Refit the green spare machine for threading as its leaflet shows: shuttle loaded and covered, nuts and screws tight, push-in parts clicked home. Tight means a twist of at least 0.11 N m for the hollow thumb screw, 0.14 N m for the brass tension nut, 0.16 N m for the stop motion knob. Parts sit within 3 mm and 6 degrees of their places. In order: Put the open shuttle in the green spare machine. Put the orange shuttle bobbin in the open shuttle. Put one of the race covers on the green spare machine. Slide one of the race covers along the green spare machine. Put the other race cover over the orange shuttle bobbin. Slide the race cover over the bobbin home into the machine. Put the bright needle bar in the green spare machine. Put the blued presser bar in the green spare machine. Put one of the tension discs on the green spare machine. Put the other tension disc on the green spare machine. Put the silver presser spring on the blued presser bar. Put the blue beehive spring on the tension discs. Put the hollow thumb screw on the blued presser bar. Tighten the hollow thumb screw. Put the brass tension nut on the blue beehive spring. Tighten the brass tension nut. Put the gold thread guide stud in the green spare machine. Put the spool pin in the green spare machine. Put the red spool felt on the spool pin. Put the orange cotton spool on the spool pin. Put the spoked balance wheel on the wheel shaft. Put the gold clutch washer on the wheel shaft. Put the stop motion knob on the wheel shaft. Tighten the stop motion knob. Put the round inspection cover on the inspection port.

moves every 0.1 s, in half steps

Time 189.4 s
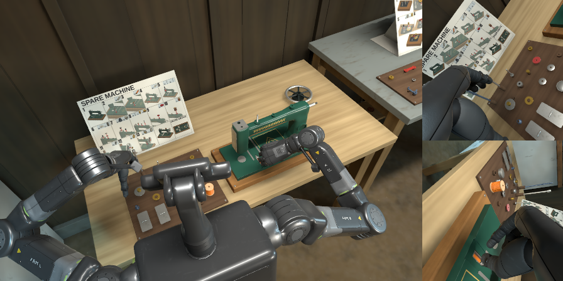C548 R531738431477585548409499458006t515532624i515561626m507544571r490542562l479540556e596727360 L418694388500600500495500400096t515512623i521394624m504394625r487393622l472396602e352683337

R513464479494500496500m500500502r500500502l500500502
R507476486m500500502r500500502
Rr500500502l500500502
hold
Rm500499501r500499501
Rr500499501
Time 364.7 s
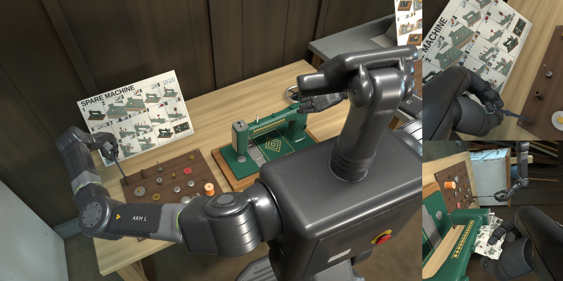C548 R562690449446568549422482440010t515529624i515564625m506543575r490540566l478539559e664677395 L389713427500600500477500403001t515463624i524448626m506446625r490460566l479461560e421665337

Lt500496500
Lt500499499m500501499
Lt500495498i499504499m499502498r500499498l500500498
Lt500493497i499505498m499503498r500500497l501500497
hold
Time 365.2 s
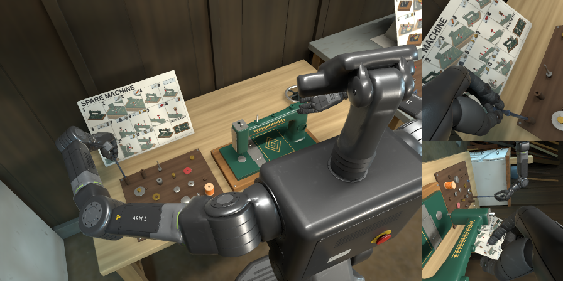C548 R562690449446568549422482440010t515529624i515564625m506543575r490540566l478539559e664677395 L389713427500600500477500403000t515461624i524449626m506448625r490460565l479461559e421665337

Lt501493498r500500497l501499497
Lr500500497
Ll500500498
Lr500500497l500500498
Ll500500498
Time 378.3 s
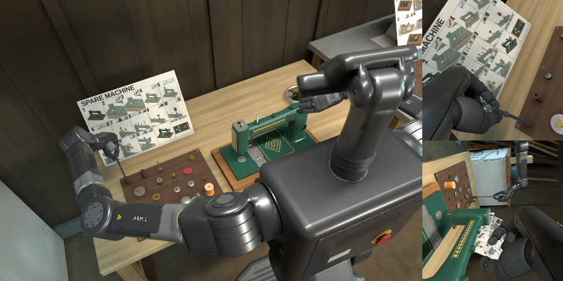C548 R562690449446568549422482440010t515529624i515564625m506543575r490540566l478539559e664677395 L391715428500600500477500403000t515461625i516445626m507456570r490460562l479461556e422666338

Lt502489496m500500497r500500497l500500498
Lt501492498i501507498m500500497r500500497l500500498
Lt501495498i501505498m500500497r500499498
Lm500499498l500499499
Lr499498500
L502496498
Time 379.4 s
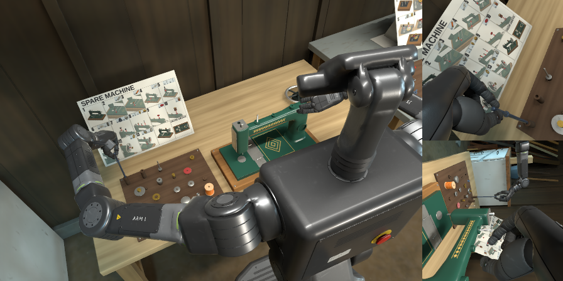C548 R562690449446568549422482440010t515529624i515564625m506543575r490540566l478539559e664677395 L391712428500600500477500403000t515462624i517444625m507456567r490458559l478460554e421665337

L498486498
L500490498
hold
hold
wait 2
L502484498
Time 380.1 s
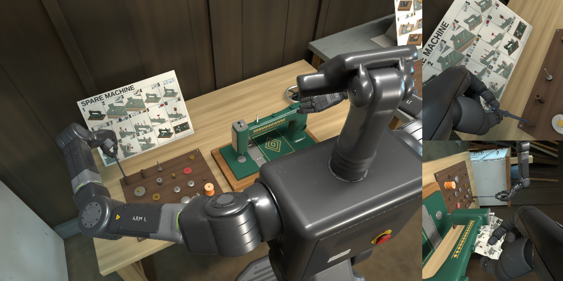C548 R562690449446568549422482440010t515529624i515564625m506543575r490540566l478539559e664677395 L391711427500600500477500403000t515462624i517444625m507456567r490458559l478460554e421665337

L502472498
L502466500
L502468500
L502468500
L500468500
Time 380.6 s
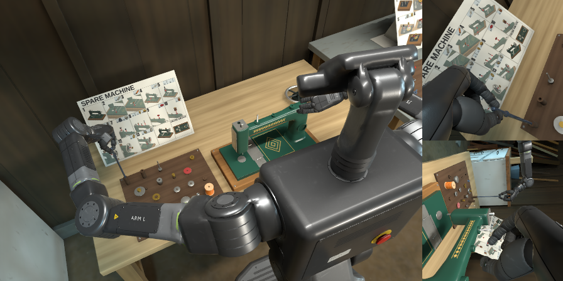C548 R562690449446568549422482440010t515529624i515564625m506543575r490540566l478539559e664677395 L391704427500600500477500403000t515462624i517444625m507456567r490458559l478460554e420662337

L500468500
L502468498
L514462501500502500500
L524456503500504500500
L528452504500506500500t502494499
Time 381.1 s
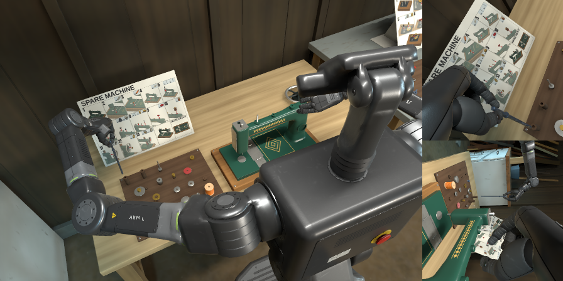C548 R562690449446568549422482440010t515529624i515564625m506543575r490540566l478539559e664677395 L393695428500600500476500403000t515462624i517444625m507456567r490458559l478460554e419659337

L530454502500506500500
L546456503500506500500
L562460505500508500500
L571464508500508500500e498492496
L573466510500508498500e498490502
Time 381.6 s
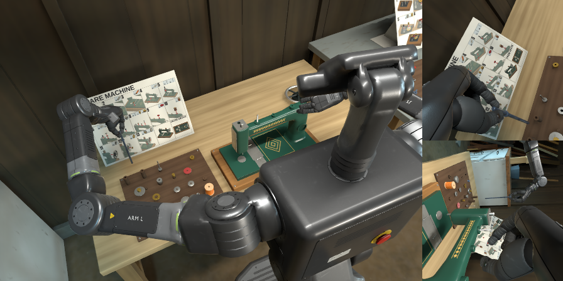C548 R562690449446568549422482440010t515529624i515564625m506543575r490540566l478539559e664677395 L406685429499600500470500405000t516462625i517444625m507456567r490458559l478460554e419657336

L571464510500508498500
L571464510500508500500
L571460512500508500500
L571462512500510500500
L571464512500510500500
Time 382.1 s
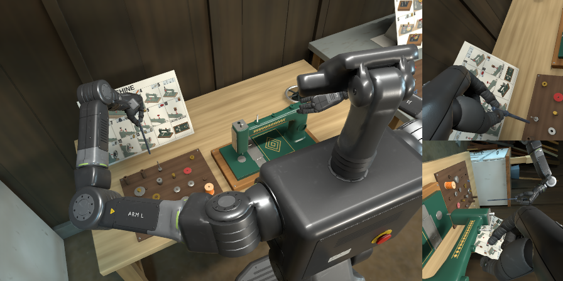C548 R562690449446568549422482440010t515529624i515564625m506543575r490540566l478539559e664677395 L422677432500600500464500407000t516462625i517444625m507456567r490458559l478460554e419656339

L571462512500508500500
L571464510500508498500
L571464510500508498500
L573466510500508498500
L573464510500508500500
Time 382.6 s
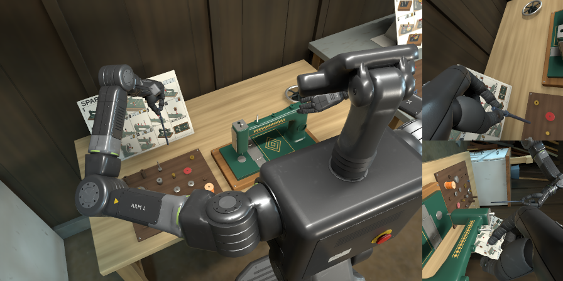C548 R562690449446568549422482440010t515529624i515564625m506543575r490540566l478539559e664677395 L440668436500600500457500410000t516462625i517444625m507456567r490458559l478460554e421654347

L577466512500508500500
L579468514500510500500e514484541
L577470512500510500500
L577468510500508500500
L577468510500508500500
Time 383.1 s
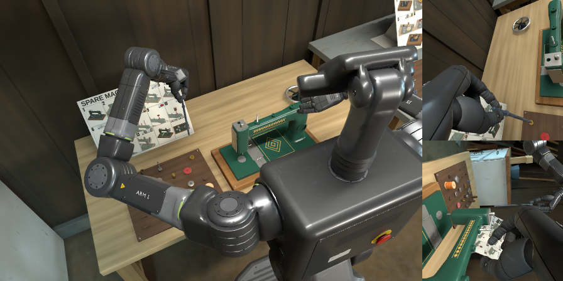C548 R562690449446568549422482440010t515529624i515564625m506543575r490540566l478539559e664677395 L462659440500600500449500414000t516462625i517444625m507456567r490458559l478460554e425651357

L577470510500508498500t499494498
L581470512500510498500
L581470514500510500500
L583472515502508500500
L581474514502508500500
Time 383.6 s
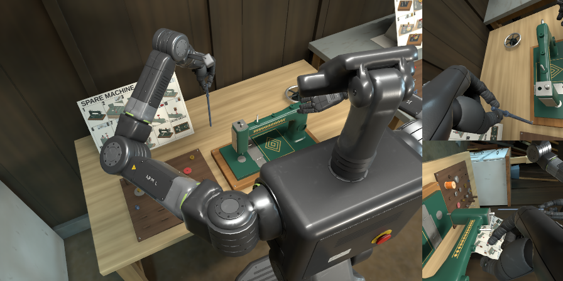C548 R562690449446568549422482440010t515529624i515564625m506543575r490540566l478539559e664677395 L481653443500600500443500418000t515462625i517444625m507456567r490458559l478460554e433647370

L577484512500508500500
L569490512500506500500
L565496512500504500500
L559498511502504498500
L544500506
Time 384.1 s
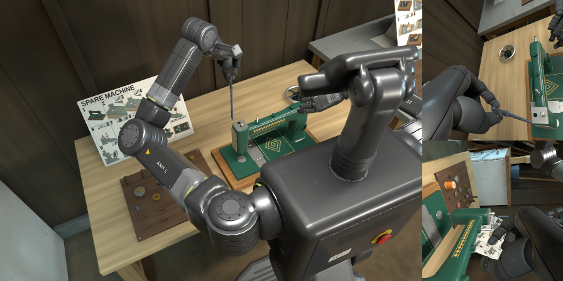C548 R562691449446568549422481440010t515529624i515564625m506543575r490540566l478539559e664677395 L502650448500600500438500421000t515462625i517444625m507456567r490458559l478460554e443644380

L526502503
L516504501t501494498
L514504499500500500500
hold
L504498498
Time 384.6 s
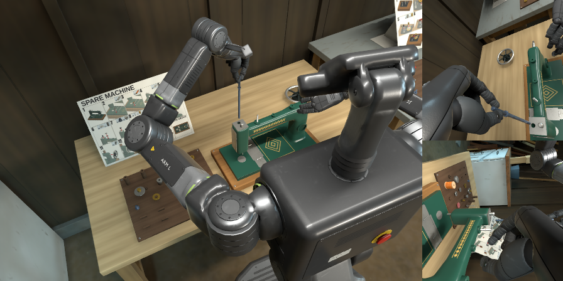C548 R562690449446568549422481440010t515529624i515564625m506543575r490540566l478539559e664677395 L507651449500600500438500422000t515462624i517444625m507456567r490458559l478460554e445645382

hold
hold
hold
hold
hold
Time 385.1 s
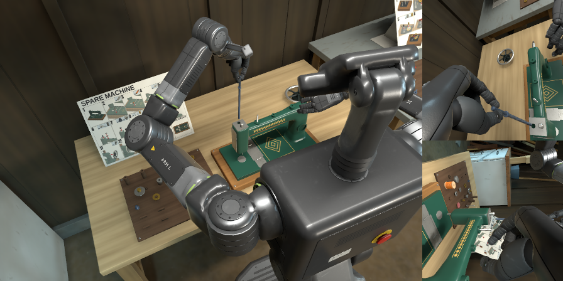C548 R562690449446568549422481440010t515529624i515564625m506543575r490540566l478539559e664677395 L507651449500600500438500422000t515462624i517444625m507456567r490458559l478460554e446645382

L496498496
hold
hold
hold
L496502494502500502500
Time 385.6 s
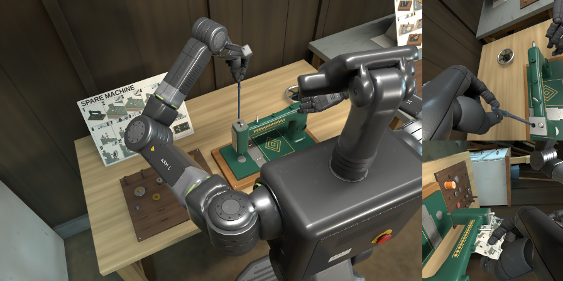C548 R562691449446568549422481440010t515529624i515564625m506543575r490540566l478539559e664677395 L507651449500600500438500422000t515462624i517444625m507456567r490458559l478460554e445645382

L496506492504500502500
L493510490506500502500
L492508492506500502500
L494504494
L498500496
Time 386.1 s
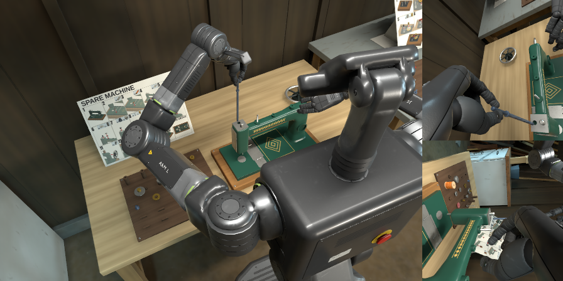C548 R562690449446568549422481440010t515529624i515564625m506543575r490540566l478539559e664677395 L505654448499600504438502422000t515462624i517444625m507456567r490458559l478460554e443647380

hold
hold
hold
hold
L498500498
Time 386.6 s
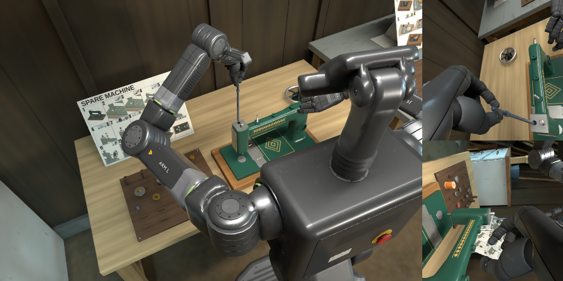C548 R562691449446568549422481440010t515529624i515564625m506543575r490540566l478539559e664677395 L506654448499600504438502422000t515462624i517444625m507456567r490458559l478460554e443647380

L498502500498500500500
L498506500
L498508498e498500498
L498512496e496502496
L498510496e496504496
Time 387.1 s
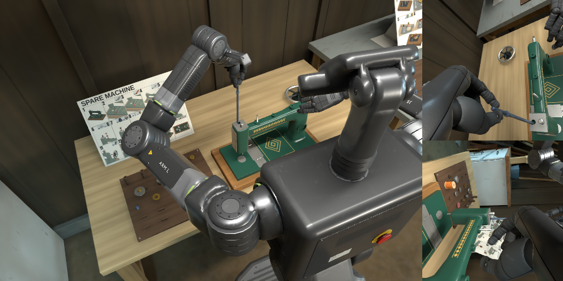C548 R562690449446568549422481440010t515529624i515564625m506543575r490540566l478539559e664677395 L505656448498600503438501422000t515462624i517444625m507456567r490458559l478460554e443647380

L498510496500500498500
L498510498
L498510498
L498510498
L498508496
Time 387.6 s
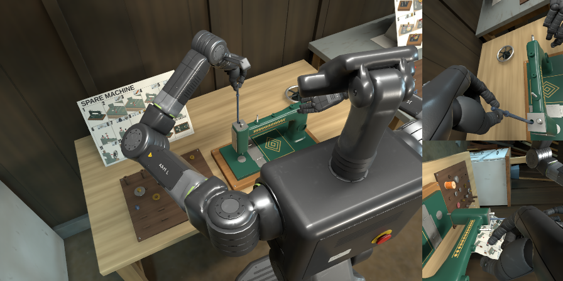C548 R562690449446568549422481440010t515529624i515564625m506543575r490540566l478539559e664677395 L505659448499600502438502422000t515462624i517444625m507456567r490458559l478460554e442649379

L500508496
L500510496
L500510498
L498510498
L498510498
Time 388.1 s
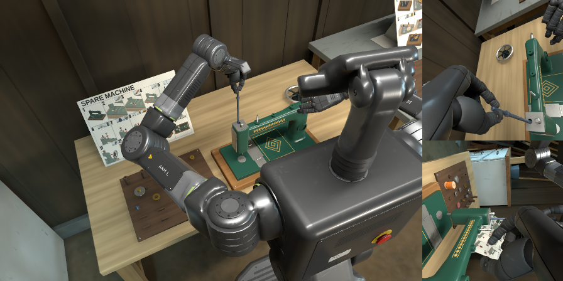C548 R562690449446568549422481440010t515529624i515564625m506543575r490540566l478539559e664677395 L505662448499600503438502422000t515462624i517444625m507456567r490458559l478460554e442651379

L500510496t502494498
L500508496
L498510496
L498496496
Lt501493498i500506498
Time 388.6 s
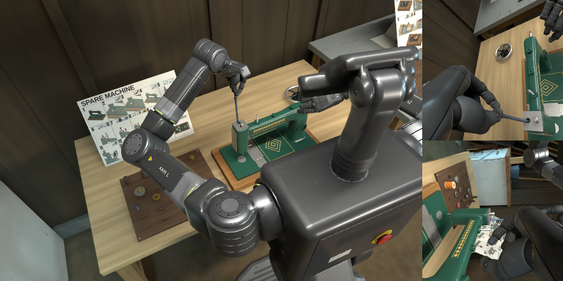C548 R562690449446568549422481440010t515529624i515564625m506543575r490540566l478539559e664677395 L505664448499600502438501422000t517459624i517447625m507456567r490458559l478460554e442652378

Lt499496499i500504499m500499499l500500499
hold
hold
Lr500500499
Lt500495498i501505498
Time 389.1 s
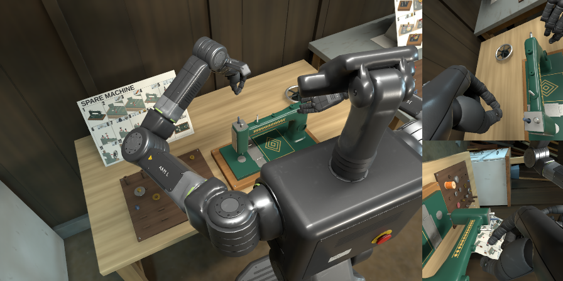C548 R562691449446568549422481440010t515529624i515564625m506543575r490540566l478539559e664677395 L505664448499600502438501422000t516459624i516447625m507455566r490458559l478460553e442652378

Lt500494498i501506498m500500499r500500499l501499499
Lt500493497i501507497m500500498r500499498
Lt500492497i501508497l500499499
Lt500495498i501504499
Lt500508502i499488503m500500501
Lt499527504i497469503m500502504r500502502l501501501
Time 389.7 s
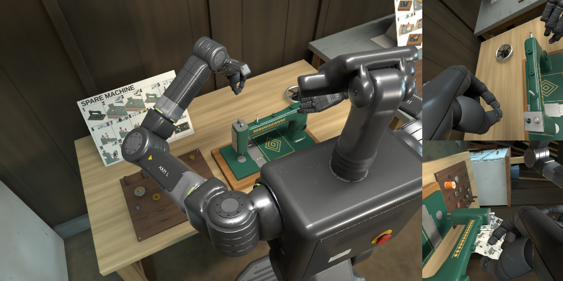C548 R562690449446568549422481440010t515529624i515564625m506543575r490540566l478539559e664677395 L505663448499600503438502422000t515461624i516442626m507455565r490457557l478458552e442652378

Lt498541503i498461502m500503506r500501504l501501504
Lt500544498i499461497m499500505r500502507l501503504
Lt501530496i501474495m499500506r500501504l500501504
Lt501516496m500499505r500500502
Lr500500502l500500502
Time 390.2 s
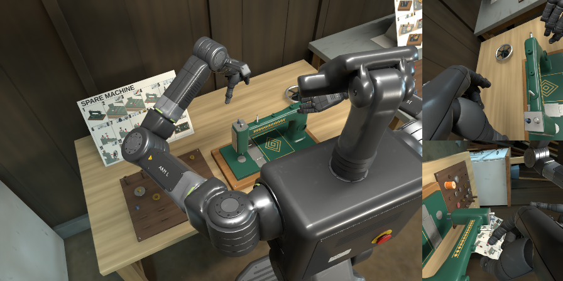C548 R562690449446568549422481440010t515529624i515564625m506543575r490540566l478539559e664677395 L505663448499600503438502422066t515509624i515399625m506457573r490459563l478461557e442652378

hold
Lr500501503l501500502
Lt500501500r500500502
L489508491500498500500t500491501i500504500r500500501l500500502
L467528478500494500500t500485501i500510500l500500501
L446546467500490500500t500485499i500510500
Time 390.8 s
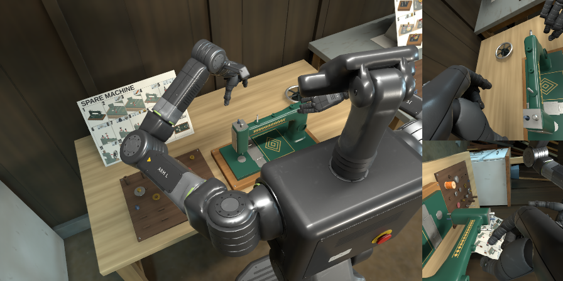C548 R562691449446568549422481440010t515529624i515564625m506543575r490540566l478539559e664677395 L503666446499600502439501421058t515504624i515404627m507457574r490460566l479461560e440654376

L434552464500488498500t500489494
L436552465500488498500t500489487i500507490
L438552467498488498500t500489484i500511483
L440554469498488500500t501490488i501511483
L440554469500488500500i501509491
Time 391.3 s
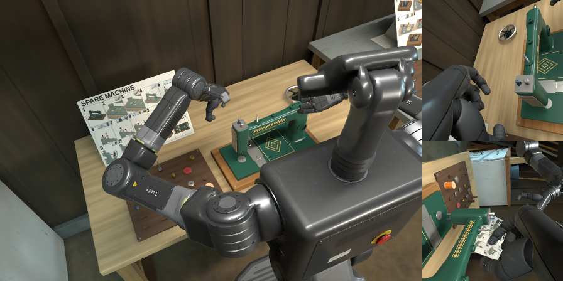C548 R562690449446568549422481440010t515529624i515564625m506543575r490540566l478539559e664677395 L487680438500600502448501414030t516485608i516421610m507457574r490460566l479461560e429662360

L440554469500488498500i500503497
L440552467500488498500t500496499i500504499
L442558469500488500500m500500499
L453568475500488500500t499500500i500501500m499500500
L463578480500488500500t500501500i500501500
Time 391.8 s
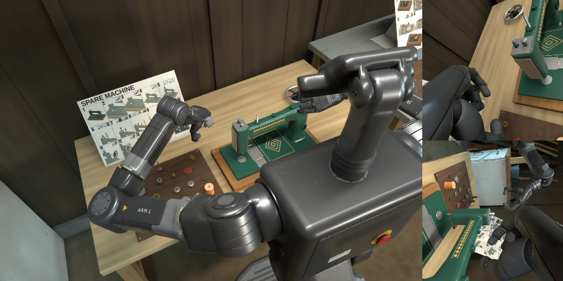C548 R562690449446568549422481440010t515529624i515564625m506543575r490540566l478539559e664677395 L473694431501600502457502410022t516479606i517427607m507457574r490460566l479461560e423668342

L469582482500488500500t501496499i501505499m500500498r500500498l500500498
L469586482500488500500t501500500i500500501m501500500r500501500l501500500
L467590482500488500500t500497500i500503500m500500499r500500499l500500499
L465590482502488500500t500501501i500498501m500500501r500500501l500500501e500516458
L465588482502488500500i500499500
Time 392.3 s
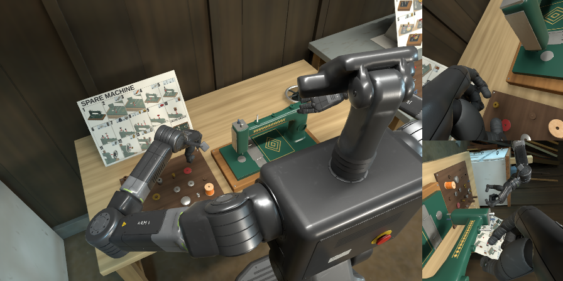C548 R562690449446568549422481440010t515529624i515564625m506543575r490540566l478539559e664677395 L465716427501600502467502406020t517478606i517429608m506457573r490460565l479461559e423674331

L467588484502486500500m500500501
L467586484500486500500
L471580486500490500500
L481566491502494500500
L492556494
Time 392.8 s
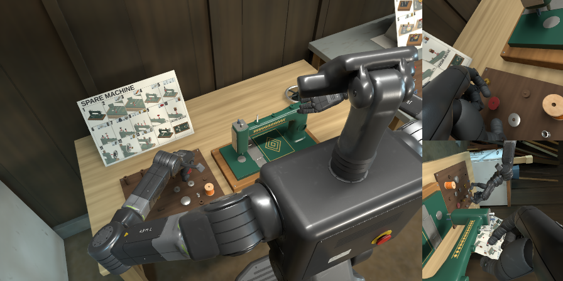C548 R562690449446568549422482440010t515529624i515564625m506543575r490540566l478539559e664677395 L456740423501600503477503403022t517479607i517428608m506457574r490460566l479461559e425679324

L496552498
L498550500
L498550500
L496540498
L498522498
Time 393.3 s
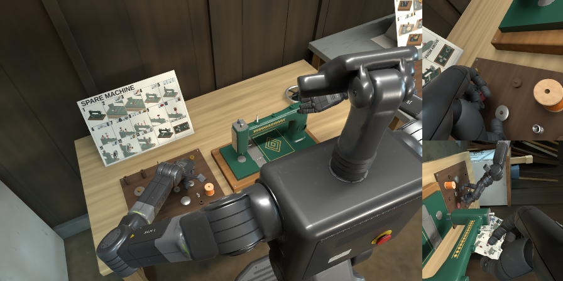C548 R562690449446568549422482440010t515529624i515564625m506543575r490540566l478539559e664677395 L456753422501600503477503403022t517479607i517428608m506457574r490460566l479461559e428684325

hold
hold
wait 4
L500500502
hold
hold
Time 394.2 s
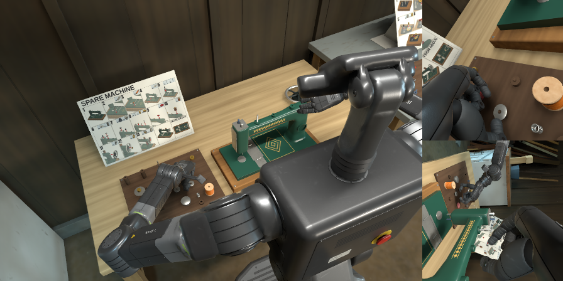C548 R562690449446568549422482440010t515529624i515564625m506543575r490540566l478539559e664677395 L456754423501600503477503403022t517479607i517428608m506457574r490460566l479461559e428684325

hold
L500500500
L500506500
L500510500
L498512500
L498510500
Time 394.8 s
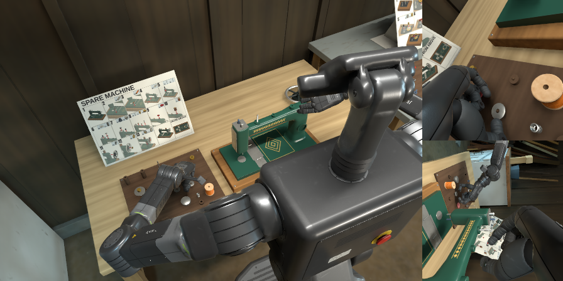C548 R562690449446568550422482440010t515529624i515564625m506543575r490540566l478539559e664677395 L455755423501600503478503403022t517479607i517428608m506457574r490460566l479461559e429685325

L498510500
L500508500
L500508500
L500508500
L498510498
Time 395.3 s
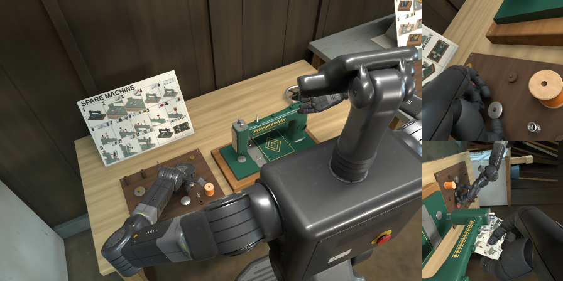C548 R562690449446568549422482440010t515529624i515564625m506543575r490540566l478539559e664677395 L455758423501600503477503403022t517479607i517428608m506457574r490460566l479461559e430686326

L498508498
L500506498
L500502500
hold
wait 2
Lt501494500i501506500
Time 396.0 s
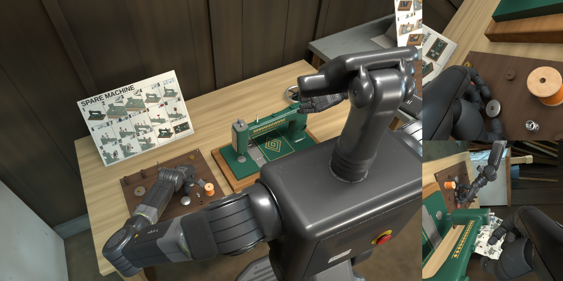C548 R562690449446568549422482440010t515529624i515564625m506543575r490540566l478539559e664677395 L455760423501600503477503403022t517479607i517428608m506457574r490460566l479461559e430687326

Lt501489500i501511500
Lt500498499i500502499
Lt500497499i500502499m500500497r500500497l500500498
Lt499505500i500501500m500499500r500500501l501500500
Lt500501499i501505499m500500499r500500499l500500499
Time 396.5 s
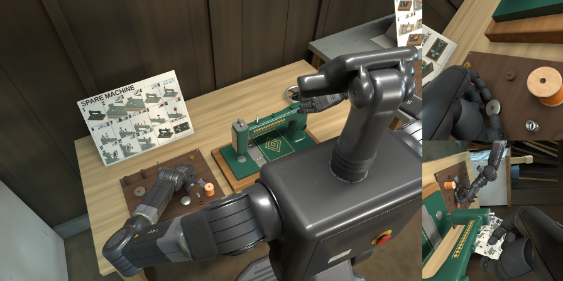C548 R562690449446568549422482440010t515529624i515564625m506543575r490540566l478539559e664677395 L455759423501600503477503403012t517473606i517434607m506457573r490460565l479461559e430687326

Lt500500501i500501500m500500502r500500502l500500501
Lt501496500i501504500
Lt501496501i500499501r500500501
hold
Lt500498499i500502499m500500499r500500499
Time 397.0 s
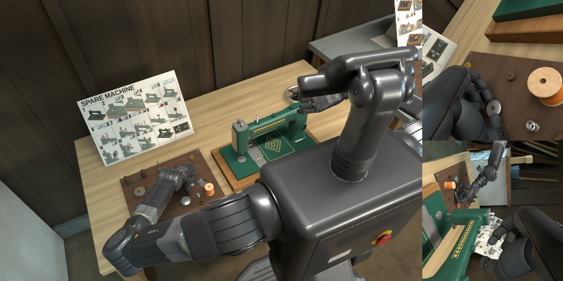C548 R562690449446568550422482440010t515529624i515564625m506543575r490540566l478539559e664677395 L455759423501600503477504403010t518471607i518436608m506456574r490460566l479461559e430687326

Lt500498498i500505498m500500497r500500497l501500497
hold
Lt500496499i501505498m500500497r500500497
Lm500500497r500500497l500500498
Lm500500497l500500498
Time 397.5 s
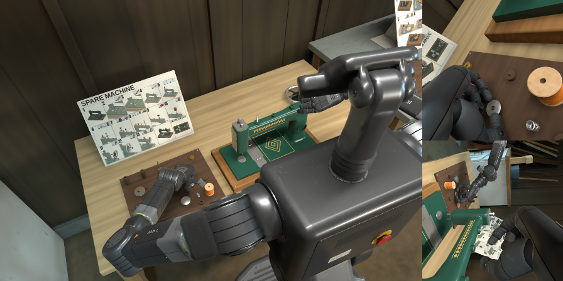C548 R562690449446568550422482440010t515529624i515564625m506543575r490540566l478539559e664677395 L455759423501600503477503403010t518471607i518436608m506456570r490460562l479461556e430687326

Lm500500497r500500497l500500498
hold
Lm500500497r500499498l500499498
hold
hold
L500498500m500499499r500499499l500499499
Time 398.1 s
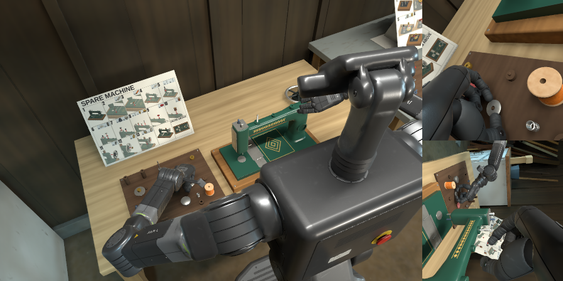C548 R562690449446568550422482440010t515529624i515564625m506543575r490540566l478539559e664677395 L455759423501600503477503403010t518471607i518436608m506456565r490459559l479460553e430687326

L500494500
L500492502
L500490502
L500486500
L502480500
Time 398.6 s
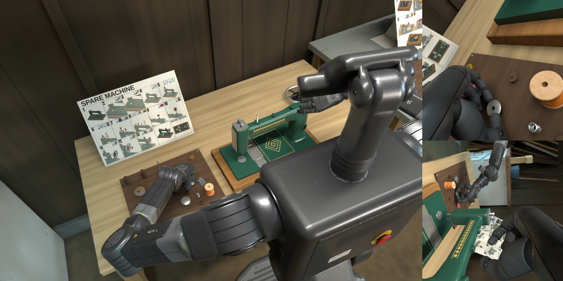C548 R562690449446568549422482440010t515529624i515564625m506543575r490540566l478539559e664677395 L455757423501600503477504403010t518471607i518436608m506455565r490458558l478459552e430686326

L500478498
L500480498
hold
L500494500
hold
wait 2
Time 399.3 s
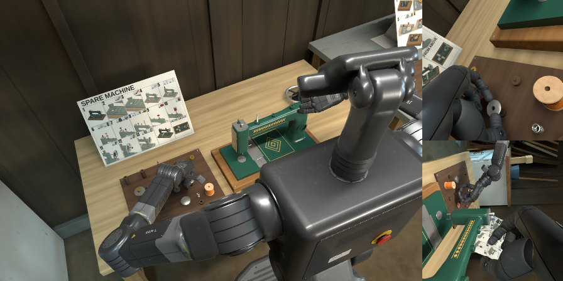C548 R562690449446568549422482440010t515529624i515564625m506543575r490540566l478539559e664677395 L455754423501600503477503403010t518471607i518436608m506455565r490458558l478459552e429685325

L512468503
L522436507
L529420508
L529424508e489478515
L529424508
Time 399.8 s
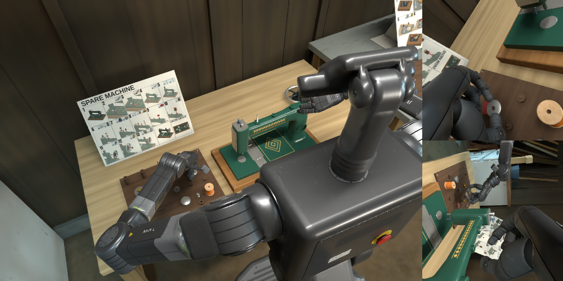C548 R562690449446568549422482440010t515529624i515564625m506543575r490540566l478539559e664677395 L460742424501600504477504403010t518471607i518436608m506455565r490458558l478459552e427681327

L529424508
L531422508
L533422512
L539426516
L547432517
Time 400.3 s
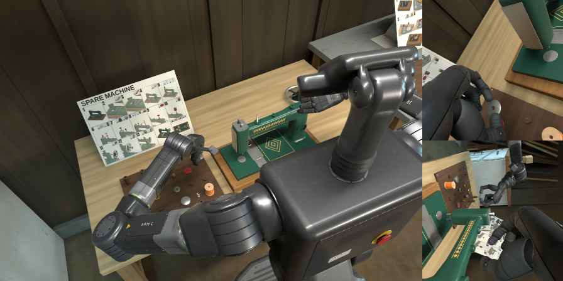C548 R562690449446568550422482440010t515529624i515564625m506543575r490540566l478539559e664677395 L469720427501600504478504403010t518471607i518436608m506455565r490458558l478459552e426678333

L551432517
L553432519
L553430519
L553428519
L553428519
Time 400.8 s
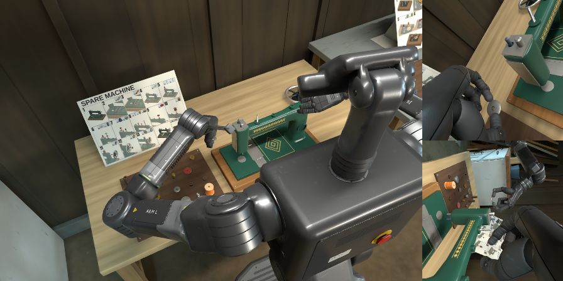C548 R562690449446568549422482440010t515529624i515564625m506543575r490540566l478539559e664677395 L481705432501600503478504403010t518471607i518436608m506455565r490458558l478459552e429676347

L555432521
L568450528
L582470538
L589480543e559490585
L591484545t499497498i501505497r500499499
